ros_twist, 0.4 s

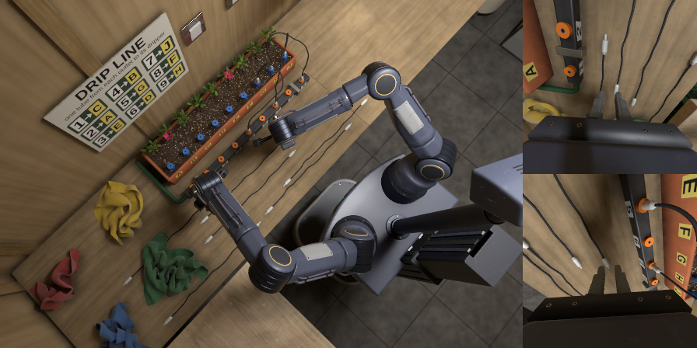R 501 46 90, 15 -24 -96, 93 -29 22, 18. L 514 419 95, 3 24 -97, -100 -5 -4, 19. Base. Camera 275 393 1307, 14 -15 -98, -72 -69 0

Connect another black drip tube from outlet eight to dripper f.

right_twist: {linear: {x: -0.008, y: -0.031, z: -0.042}, angular: {x: -0.39, y: 0.34, z: 0.32}}
right_gripper: {position: 0.018}
left_twist: {linear: {x: -0.024, y: 0.049, z: -0.048}, angular: {x: 0.35, y: 0.05, z: -0.04}}
left_gripper: {position: 0.019}
cmd_vel: {linear: {x: 0.000, y: 0.000}, angular: {z: 0.000}}
